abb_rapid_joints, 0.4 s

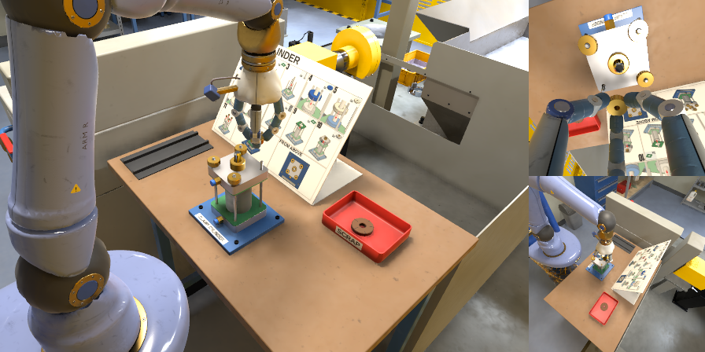R joints -5 10 1 99 0 70 -33, 472 43 212, 1 0 -100, 77 63 1, 21, tips 0 -18 146, 16 9 146, -16 9 146. Torso joints 503. Base. Camera 1 -407 646, 57 52 -64, 69 -72 3
MoveAbsJ [-4.7,10.2,1.5,99.5,-0.2,70.0,-33.2], vmax, fine, tool0;
g_MoveTo 21.2;
Set_thumb [0.0,-18.4,146.0];
Set_index [16.3,9.0,145.7];
Set_middle [-16.5,9.0,146.3];
Set_torso [503.0];
Set_base [0.0,0.0,0.0];

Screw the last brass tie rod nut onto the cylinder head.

MoveAbsJ [-2.9,9.7,0.4,103.7,-0.3,66.6,-35.6], vmax, fine, tool0;
g_MoveTo 5.7;
Set_thumb [0.0,-8.8,141.9];
Set_index [5.9,3.8,141.1];
Set_middle [-3.6,1.8,139.6];
